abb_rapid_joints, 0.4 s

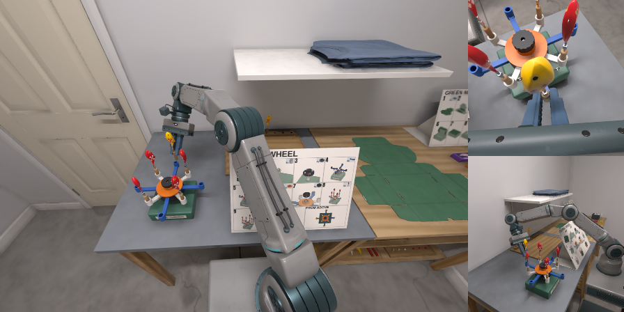R joints -22 46 13 58 21 100 -127, 504 354 172, -57 22 -79, 36 93 0, 10. Torso joints 460. Base. Camera 6 146 616, 72 -4 -69, -5 -100 0
MoveAbsJ [-21.8,45.8,13.1,57.7,20.6,99.9,-126.7], vmax, fine, tool0;
g_MoveTo 10.5;
Set_torso [460.3];
Set_base [0.0,0.0,0.0];

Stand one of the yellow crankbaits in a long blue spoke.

MoveAbsJ [-22.0,45.7,13.2,58.4,20.6,99.1,-126.5], vmax, fine, tool0;
g_MoveTo 6.6;
Set_base [0.1,0.0,0.0];
